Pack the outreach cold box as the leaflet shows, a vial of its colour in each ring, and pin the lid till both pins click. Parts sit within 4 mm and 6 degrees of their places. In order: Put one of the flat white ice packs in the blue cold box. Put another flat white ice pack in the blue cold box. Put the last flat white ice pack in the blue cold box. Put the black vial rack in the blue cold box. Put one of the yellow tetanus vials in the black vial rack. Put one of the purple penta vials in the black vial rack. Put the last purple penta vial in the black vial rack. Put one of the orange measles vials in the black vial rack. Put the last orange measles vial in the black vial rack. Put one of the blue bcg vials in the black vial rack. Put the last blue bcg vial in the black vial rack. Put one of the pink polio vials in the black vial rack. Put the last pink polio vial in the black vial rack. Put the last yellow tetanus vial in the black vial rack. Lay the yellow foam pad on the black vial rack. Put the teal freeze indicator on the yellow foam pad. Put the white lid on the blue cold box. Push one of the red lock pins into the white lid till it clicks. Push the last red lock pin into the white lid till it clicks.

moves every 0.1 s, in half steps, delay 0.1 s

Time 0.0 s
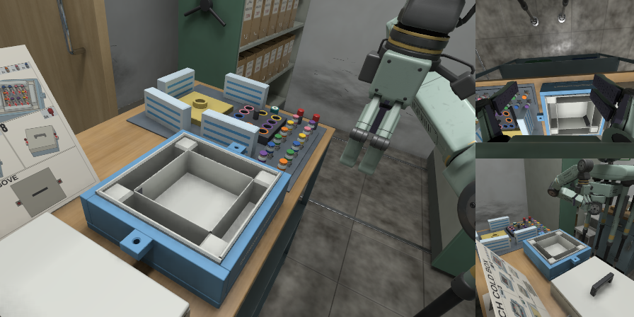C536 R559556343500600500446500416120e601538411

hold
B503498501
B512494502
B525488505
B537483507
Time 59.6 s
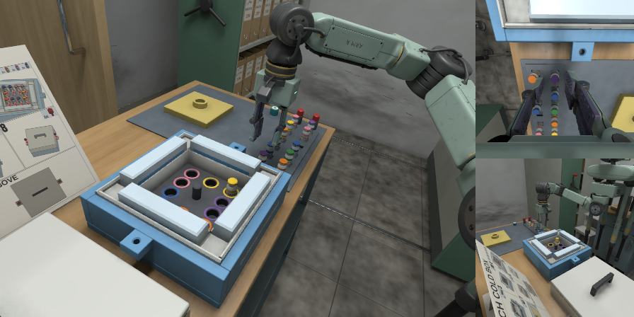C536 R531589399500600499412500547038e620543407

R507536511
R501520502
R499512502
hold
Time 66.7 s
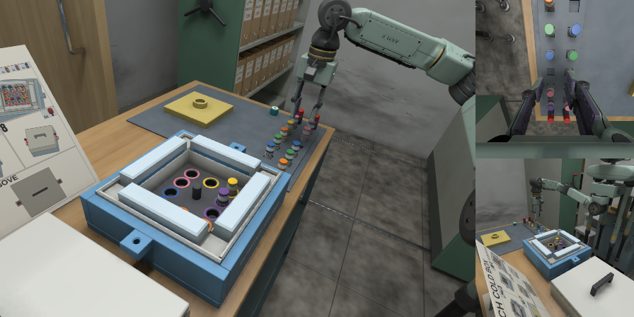C536 R560584430499600499412500547038e644543402

R557530587e517490491
R545532570e509500497
R530534547e506510500
R514530523
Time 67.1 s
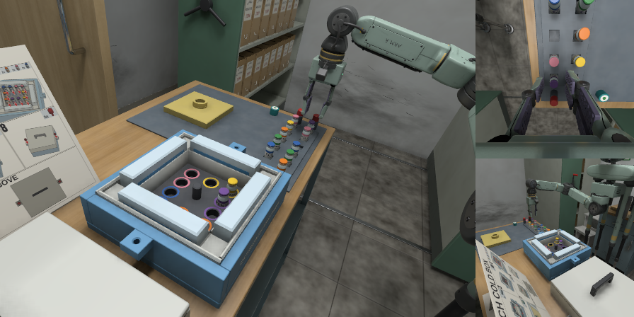C536 R573591449500600499412500547038e648544401

R503522509
R499512502
R498506499
hold
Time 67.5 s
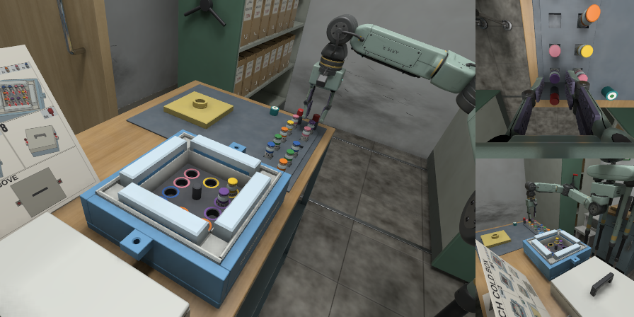C536 R574595451500600500412500547038e648546401

hold
hold
R500508500
R500516500500502500500
R502524501
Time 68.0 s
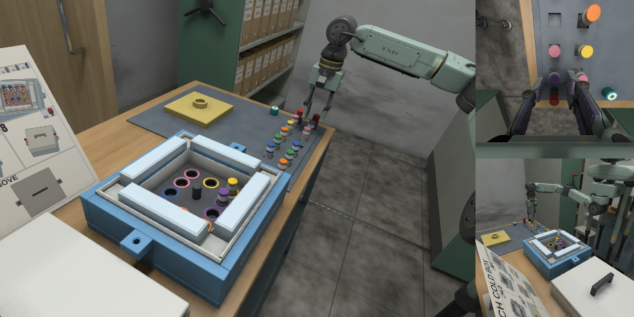C536 R574596451500600500412500547038e649547401

R502526501
R500530500
R500530500500500500477
R500518500
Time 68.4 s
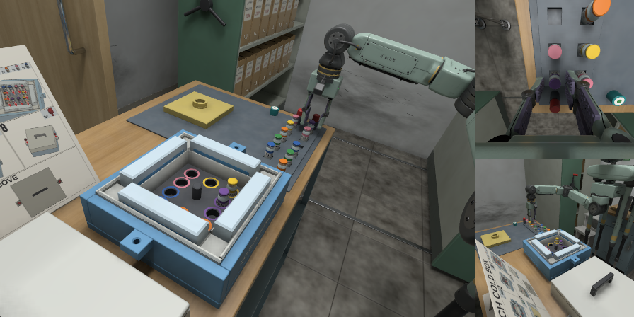C536 R574601451500600500412500548038e649549401

R500506500
hold
R500502500
hold
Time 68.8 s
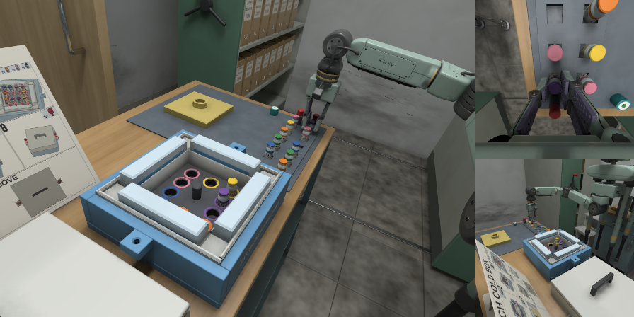C536 R574604451500600500412500548021e650550401

hold
R500500500500500500493
hold
hold
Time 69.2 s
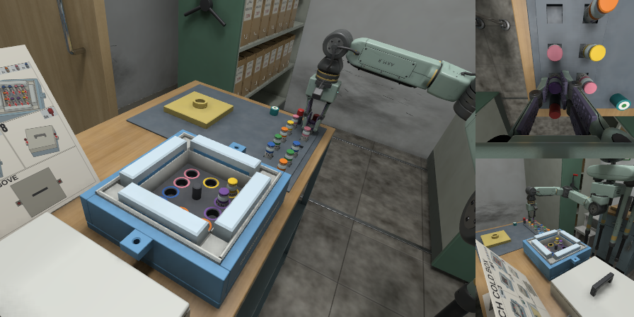C536 R574604451500600500412500548020e650550401

R500482500500500500504
R498460499
R493428489
R483412472
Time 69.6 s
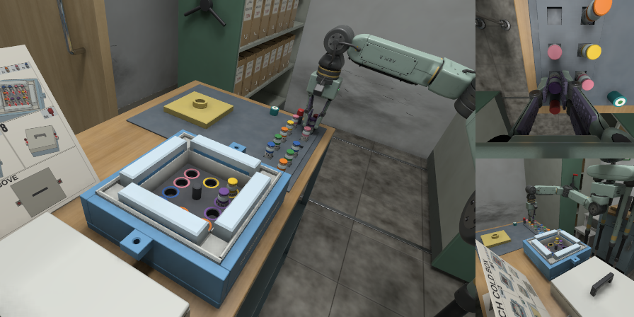C536 R574599451500600500412499548020e649548401

R464412445
R446426423499500498500
R436444407
R432462402
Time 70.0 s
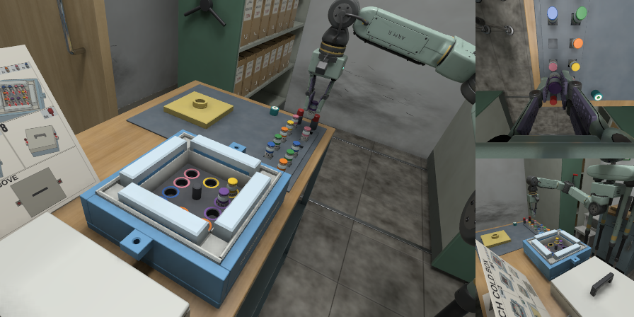C536 R567582440500600501412500548020e646538400

R433474398
R432478395
R432480393
R430482395
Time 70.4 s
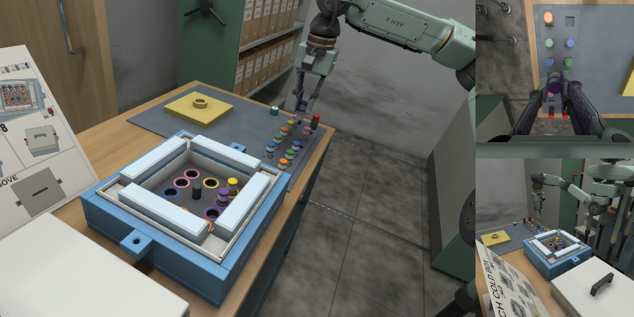C536 R552575419501600501412500548020e638532400

R430486395
R430490395e431498512
R430492393e423502512
R430496395
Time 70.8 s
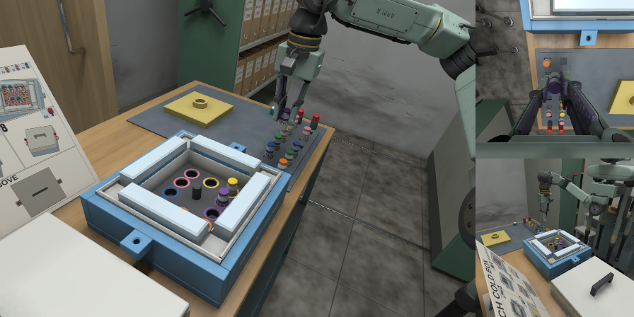C536 R537571396501600500412500548020e625527401

R428500392e405502502
R430504393e402508499
R430508393e401500489
R428512392499498502500e396508485
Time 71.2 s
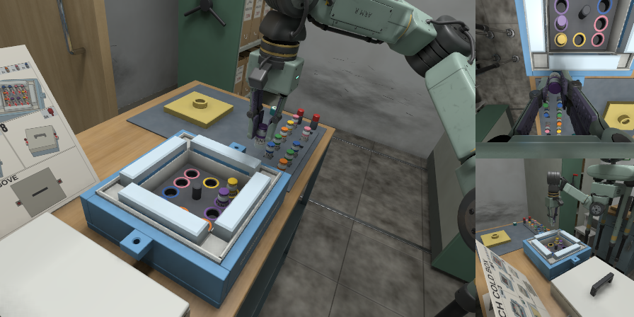C536 R522571373501600500412501548020e605527402

R430528399e394526484
R438546410e405526481
R455560436
R473566458
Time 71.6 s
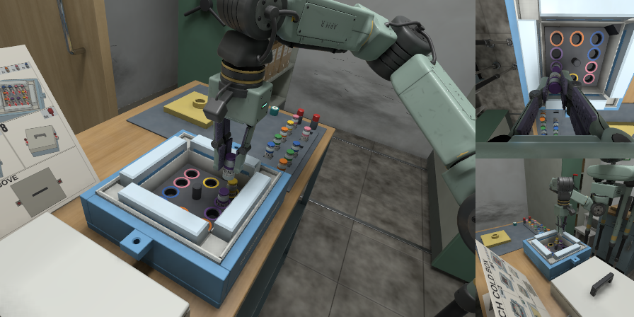C536 R507577352501600500412501547020e583530398

R487558481
R495540494
R500522500
R502512501
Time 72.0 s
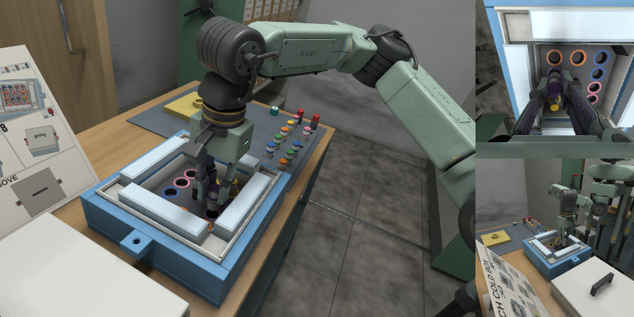C536 R503589346500600500412500547020e577535397

hold
hold
hold
R500502500
R500506500
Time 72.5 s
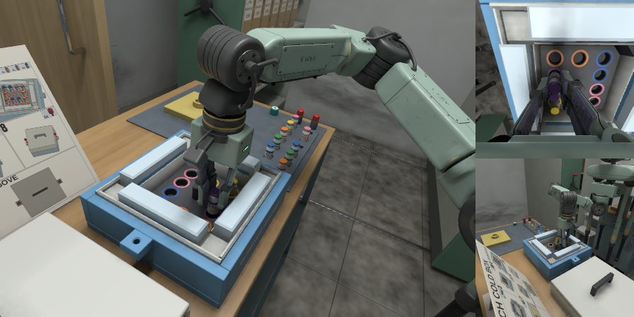C536 R503590346500600500412500547020e577535398

R500514500
R500522500
R500526500
R501526498
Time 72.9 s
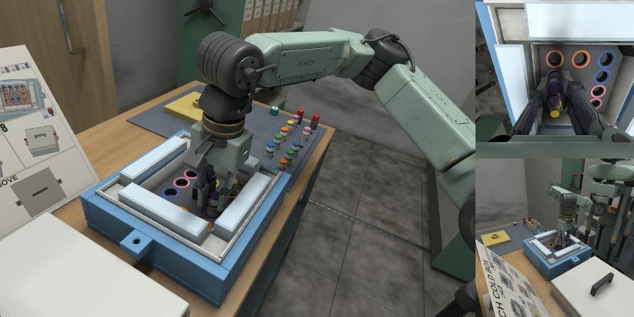C536 R503593346500600500412500547020e577536398

R501516498
R500508500500500500515
R499502502500500500508
hold
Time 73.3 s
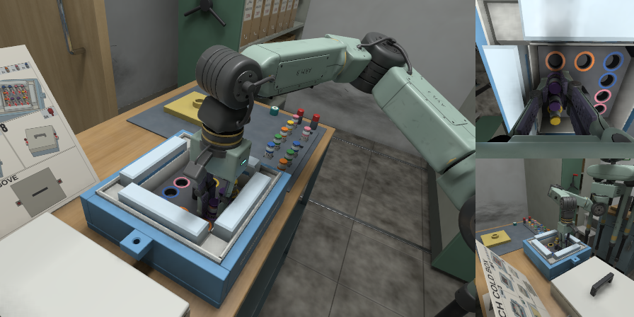C536 R503597346500600500412500547020e577538398

hold
hold
R500502500
hold
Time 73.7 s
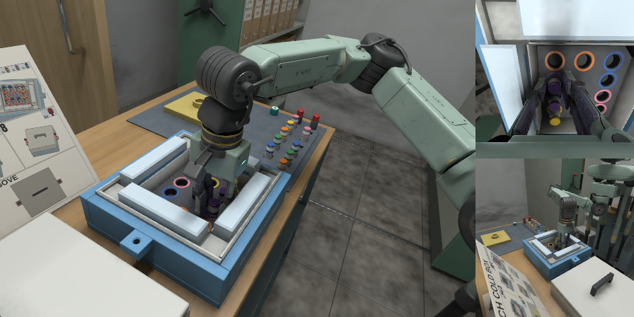C536 R503597346500600500412500547028e577538398

hold
hold
R500476500
R500448500
R505414506
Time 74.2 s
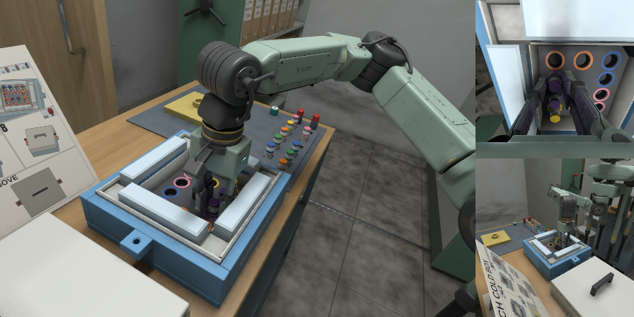C536 R503594346500600500412500547028e577537398

R514396517
R537404545
R561430575500500500510
R576470594
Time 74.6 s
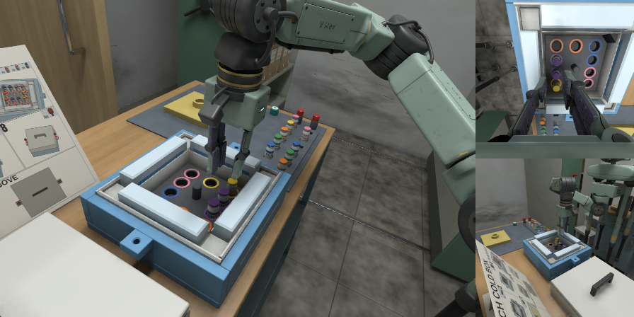C536 R509574353500600500412500547028e583529397

R582500600
R582520600
R582530600
R579542597
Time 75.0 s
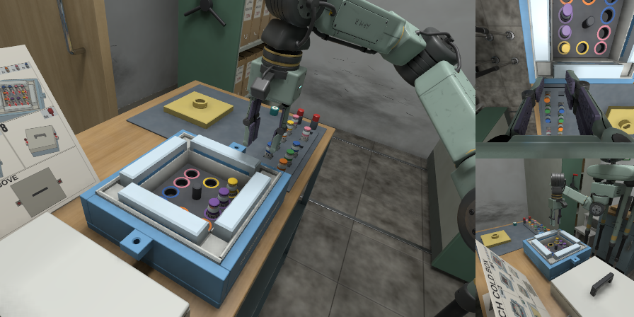C536 R526574374499600500412499547038e605533404

R576552588e604520501
R563564574e590512494
R549568559
R527562535
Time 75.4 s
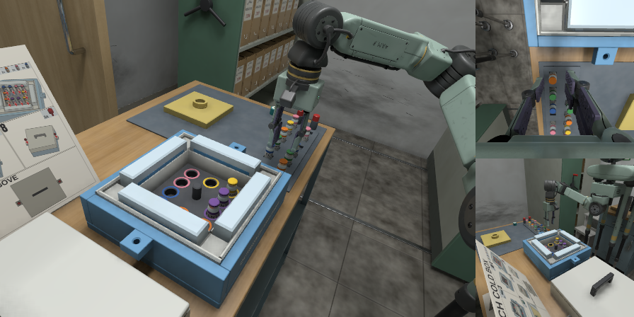C536 R541586391500600500412500547038e627540405

R512548516
R505530506
R502514501
hold
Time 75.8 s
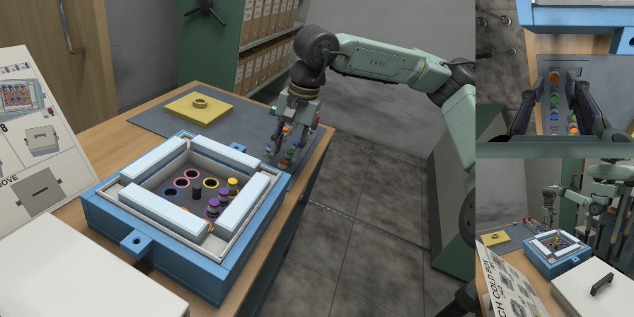C536 R544595394500600500412500547038e632546406

R500502500
hold
hold
R501506498
R501516498
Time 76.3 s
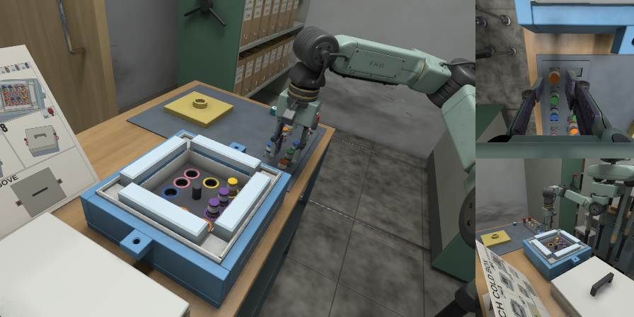C536 R544595394500600500412500547038e633546406

R501524498
R500528500
R500528500
R501526498500500500476
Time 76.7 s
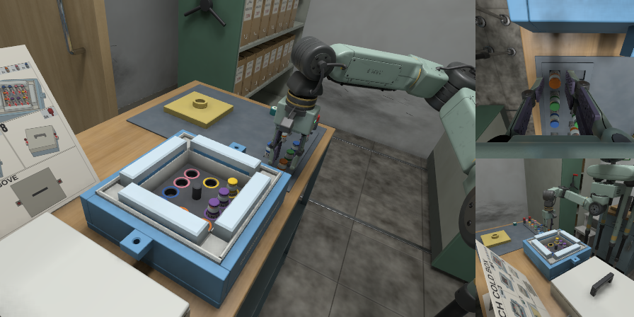C536 R544600394500600500412500547038e633548407

R501518498
hold
hold
hold
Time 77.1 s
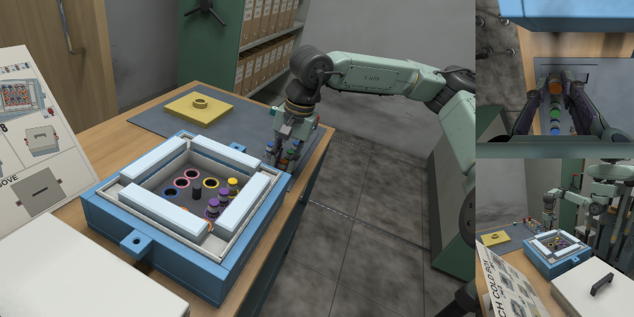C536 R544604394500600500412500547022e633550407

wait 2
R500500500500500500493
hold
R500500500500500500504
hold
R500498500
R500480500
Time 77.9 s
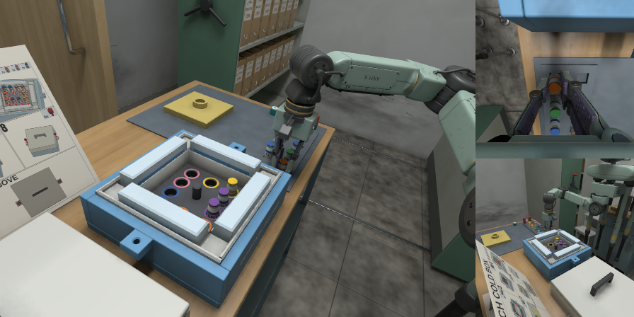C536 R544604394500600500412500547020e633550407

R498456499
R489424488
R477404472
R462398453
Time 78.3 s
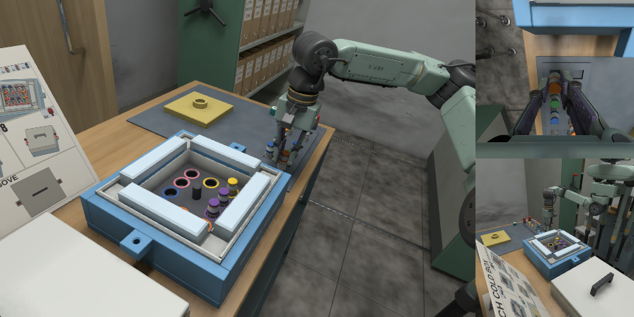C536 R543594393500600500412500547020e632545406

R449406434
R437422418
R431440412
R426458406
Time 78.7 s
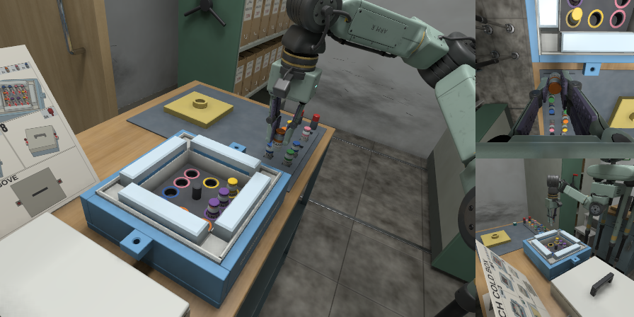C536 R531573378500600500412500547020e612530403

R424474401
R422494401e387498478
R418510398e382512476
R423536403
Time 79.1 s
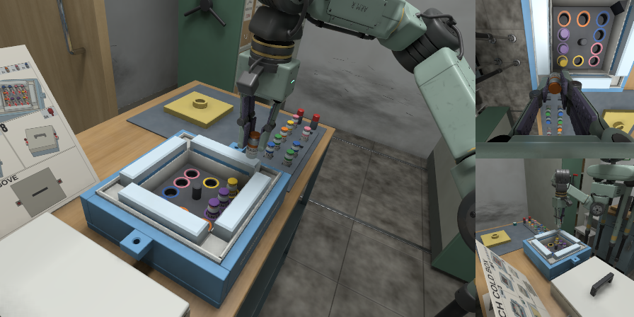C536 R516568359500600500412500547020e595526399

R432556414
R450570437
R465578456
R482566478
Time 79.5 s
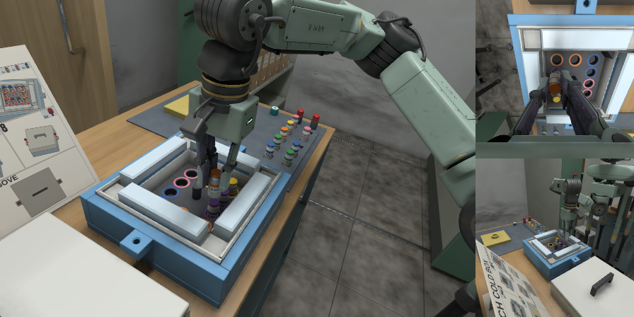C536 R502579341501600501412500547020e574529393

R492546491
R499526498
R500516500
hold
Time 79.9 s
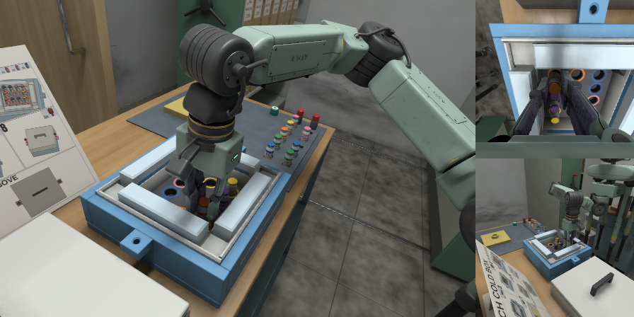C536 R499590338500600500412500547020e570533393

hold
hold
R500502500
R500506500
R500514500
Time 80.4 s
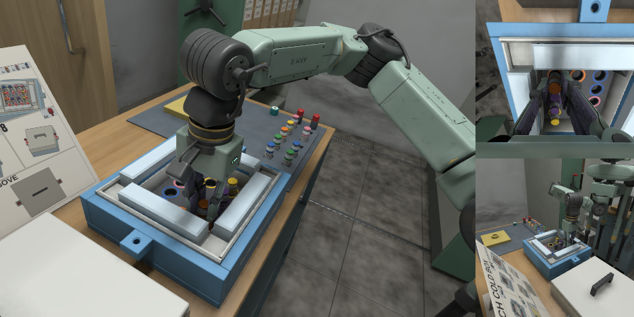C536 R499590338500600500412500547020e570534393

R500520500
R500524500
R500524500
R502516501
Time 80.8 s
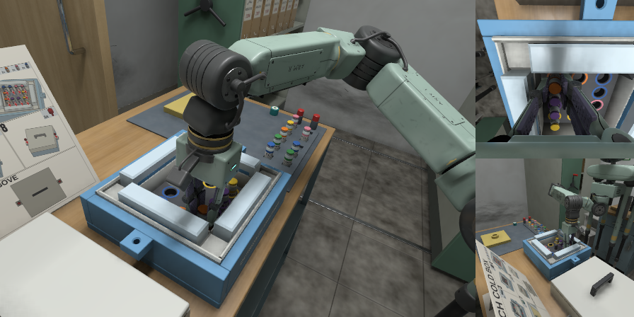C536 R499594338500600500412500547020e570535394

R502508501500500500514
R500504500500500500508
hold
hold
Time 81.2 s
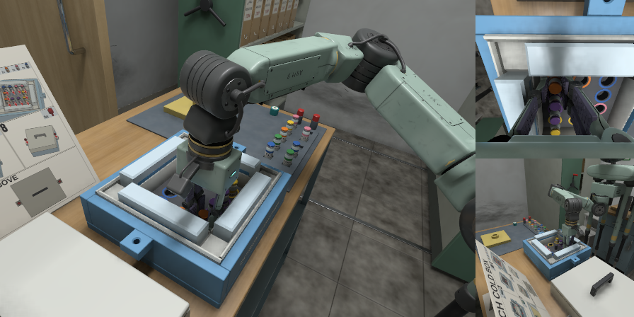C536 R499597338500600500412500547025e570536394

hold
hold
R500476500
R500448500
R503414505
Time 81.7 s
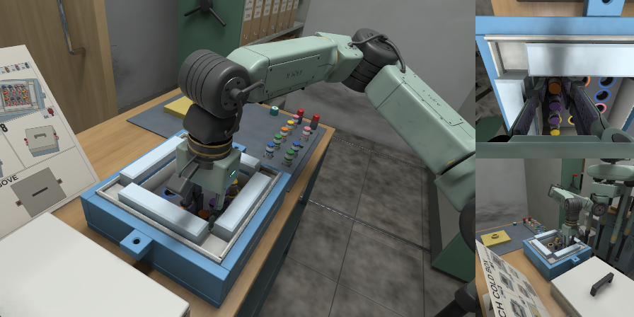C536 R499593338500600500412500547028e570534394

R509396517
R526410552
R545436587500500500510
R556472609
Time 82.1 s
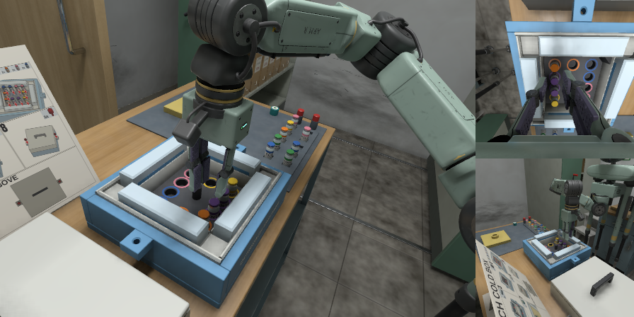C536 R502576343500600500412500547028e576528394

R559496616
R560508619
R559514614
R559518616501502498500
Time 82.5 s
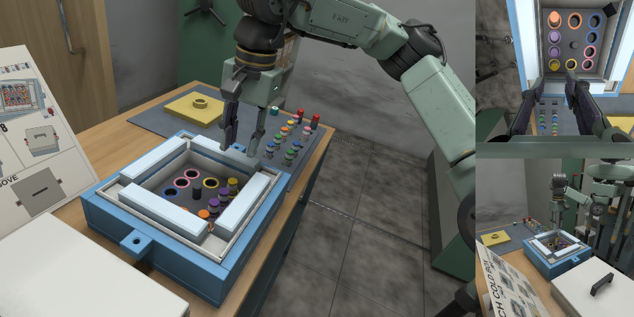C536 R514572367499600500412499547038e595531402

R559520616
R559522616501500498500
R559526614e574520506
R560528617e575498496
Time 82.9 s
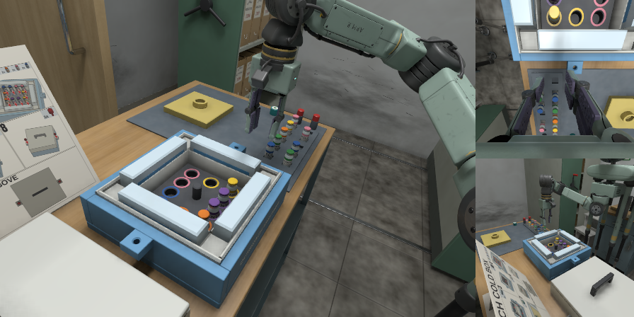C536 R527577391500600499412500548038e613538406

R559530616e567500493
R556530611
R554536611
R549538599
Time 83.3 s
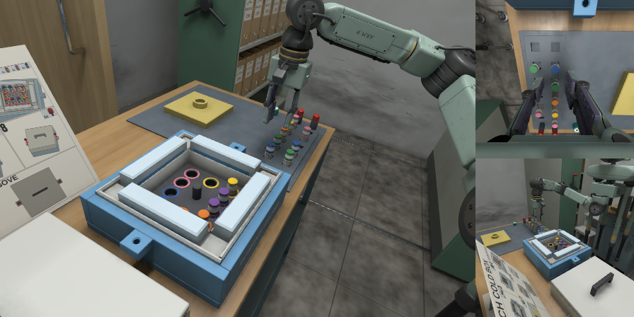C536 R541584419500600499412500547038e630542406

R542540582
R529540557
R515534532
R505522512
